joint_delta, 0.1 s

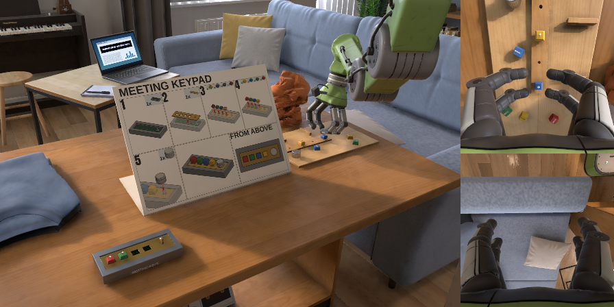R joints 60 66 -10 50 130 135 -20, 389 -735 207, 0 0 -100, 0 100 0, 126, tips 18 -74 147, 18 74 147, -18 74 147, -18 -74 147. L joints -35 19 24 52 120 131 -15, 495 -31 39, 0 26 -96, 100 -2 -1, 26, tips 18 21 131, 18 -21 131, -18 -21 131, -18 21 131. Torso joints 760. Base. Camera -362 841 574, 75 -48 -46, -53 -85 1

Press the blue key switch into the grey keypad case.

R500501499498501499501500 L503502489503514479511500i500501500m500501500r500500500 B500500500
